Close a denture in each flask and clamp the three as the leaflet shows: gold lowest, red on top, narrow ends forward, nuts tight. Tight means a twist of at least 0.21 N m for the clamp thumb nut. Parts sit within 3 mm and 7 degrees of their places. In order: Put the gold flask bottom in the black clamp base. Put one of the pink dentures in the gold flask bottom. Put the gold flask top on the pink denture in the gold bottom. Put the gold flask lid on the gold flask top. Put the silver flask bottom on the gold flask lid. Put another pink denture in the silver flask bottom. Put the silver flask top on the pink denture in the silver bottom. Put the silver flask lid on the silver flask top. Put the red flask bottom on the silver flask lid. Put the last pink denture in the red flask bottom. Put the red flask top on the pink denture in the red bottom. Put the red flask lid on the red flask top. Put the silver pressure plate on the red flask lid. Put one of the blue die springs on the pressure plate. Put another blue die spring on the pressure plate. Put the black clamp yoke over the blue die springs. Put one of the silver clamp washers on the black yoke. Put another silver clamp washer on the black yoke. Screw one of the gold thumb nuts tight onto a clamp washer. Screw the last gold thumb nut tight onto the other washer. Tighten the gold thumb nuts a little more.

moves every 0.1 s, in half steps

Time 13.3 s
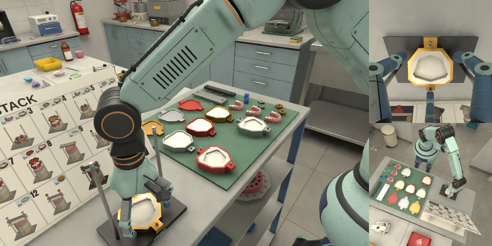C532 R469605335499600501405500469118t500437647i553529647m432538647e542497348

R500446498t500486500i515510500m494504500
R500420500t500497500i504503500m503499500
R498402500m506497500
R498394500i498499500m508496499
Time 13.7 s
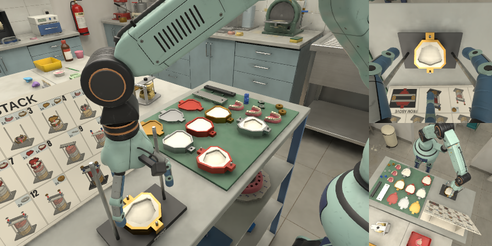C532 R469587335499600501405499469129t500430647i562536647m434538647e547491349

R498394498m507496499
R500394496498500498500
R502396498
R506396501
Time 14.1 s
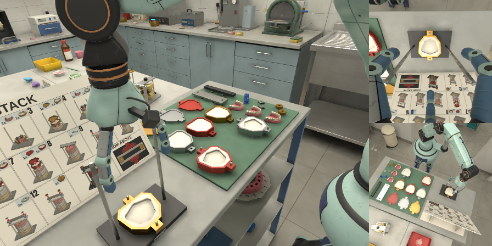C532 R469567335500600500405500469124t500430647i561535647m440535646e553486349

R515400506
R541426523
R569454543
R586478551500498500500
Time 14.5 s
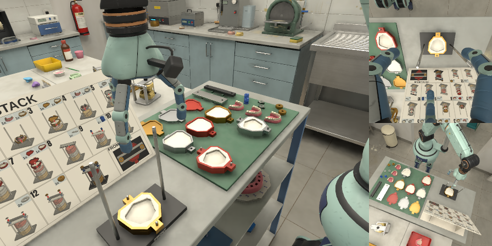C532 R480549341499600500405499468124t500430647i561535647m440535646e564479352

R590492552
R590502556502498498500
R585506559
R580514566500498498500
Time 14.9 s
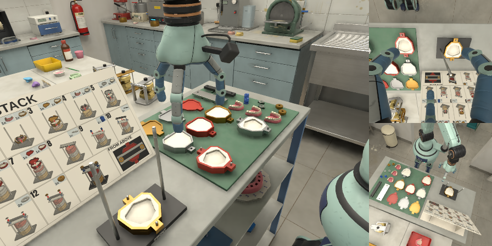C532 R500550353499600500406499467124t500430647i561535647m440535646e583470357

R573524574
R565534577
R559540580
R555538579502498498500
